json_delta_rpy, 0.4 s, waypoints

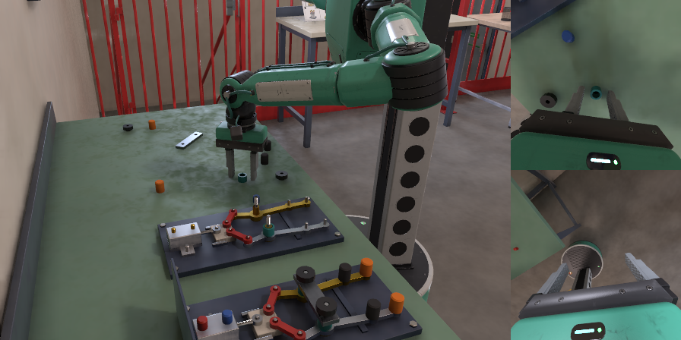R 456 -321 1143, -1 0 -100, -9 -100 0, 110. L 447 433 880, 0 0 -100, 95 -32 0, 44. Base. Camera 471 1393 1397, -5 -88 -47, -100 6 0

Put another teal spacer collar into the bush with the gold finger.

{"right": {"position": {"x": -0.1, "y": 0.0, "z": 0.1}, "rotation": {"roll": 0.1, "pitch": 0.0, "yaw": 0.0}}, "left": {"position": {"x": 0.1, "y": 0.4, "z": -3.3}, "rotation": {"roll": -0.1, "pitch": 0.0, "yaw": 0.0}, "grip": 0.03}}
